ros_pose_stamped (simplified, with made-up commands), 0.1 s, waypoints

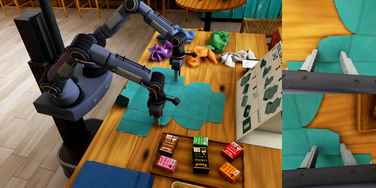R 583 -170 26, 0 8 -100, 0 -100 -8, 50. L 583 185 24, 0 -8 -100, 1 -100 8, 51. Base. Camera 842 -902 808, -33 71 -63, 93 35 -9
right_pose: {position: {x: 0.5834, y: -0.1696, z: 0.0259}, orientation: {x: -0.999, y: 0.000, z: 0.001, w: 0.039}}
right_gripper: {position: 0.0502}
left_pose: {position: {x: 0.5828, y: 0.1846, z: 0.0242}, orientation: {x: 0.999, y: 0.004, z: -0.001, w: 0.038}}
left_gripper: {position: 0.0507}
base: {forward: 0.0000, left: 0.0000, turn_left: 0.000}

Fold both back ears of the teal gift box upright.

right_pose: {position: {x: 0.5833, y: -0.1631, z: 0.0388}, orientation: {x: -0.999, y: -0.006, z: 0.003, w: 0.045}}
right_gripper: {position: 0.0492}
left_pose: {position: {x: 0.5826, y: 0.1785, z: 0.0383}, orientation: {x: 0.999, y: 0.007, z: -0.002, w: 0.042}}
left_gripper: {position: 0.0496}
base: {forward: 0.0006, left: 0.0003, turn_left: 0.000}
